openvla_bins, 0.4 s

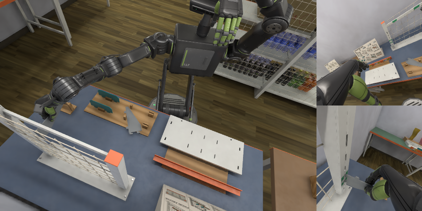R -457 53 695, -21 73 65, -92 -37 12, 0, tips 15 39 124, 24 51 125, 7 52 125, -10 43 56, -22 42 51. L 206 -266 603, -11 55 83, 5 -83 56, 96, tips 15 12 123, 21 -106 124, 4 -106 125, -13 -107 122, -28 -104 102. Base. Camera 1632, 11 -55 -83

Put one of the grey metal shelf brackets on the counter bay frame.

127 132 125 128 128 128 0 128 128 128 128 128 128 128 128 128 128 128 128 128 128 128 128 128 128 128 128 128 255 128 128 128 128 128 128 128 128 128 128 128 128 128 128 128 128 128 128
